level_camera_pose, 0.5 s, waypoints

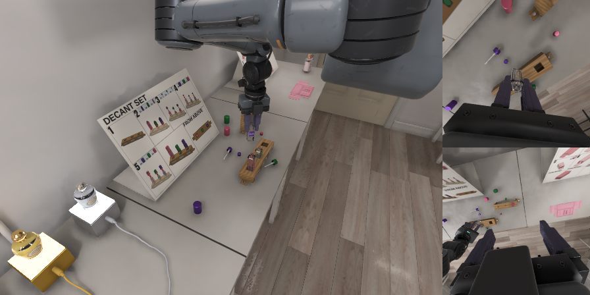R 146 183 1033, 0 100 0, 46 0 89, 94. L 110 506 725, 0 100 0, 97 0 22, 24. Camera 1440, 0 64 77, 100 0 0
R537546508500600500546500589094 L528626431500600500597500522024

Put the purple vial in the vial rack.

R536546508 L539627437500600500567500574019
